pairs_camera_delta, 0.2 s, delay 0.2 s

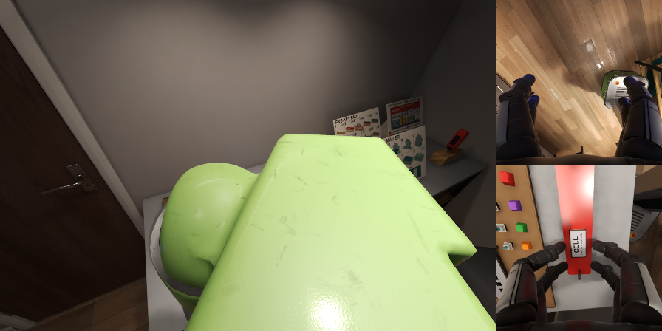R -101 348 676, -1 77 64, 28 62 -73, 38, tips 18 -27 146, 18 27 147, -18 26 147, -18 -26 147. L -470 848 -65, 0 77 64, 9 -64 77, 126, tips 18 74 147, 18 -74 147, -18 -74 147, -18 74 147. Base. Head -85 40. Camera 771, 0 -77 -64

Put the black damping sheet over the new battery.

R: position x=+0 y=-6 z=-5 rotation rx=-0.2 ry=+0.0 rz=+0.0 grip=-1 thumb thumb_x=+0 thumb_y=+0 thumb_z=+1 index index_x=+0 index_y=+0 index_z=+0 middle middle_x=+0 middle_y=+0 middle_z=+0 ring ring_x=+0 ring_y=+0 ring_z=+0 | L: position x=+0 y=+0 z=+0 rotation rx=+0.0 ry=-0.1 rz=+0.0 | base forward=+0 left=+0 turn_left=+0.0
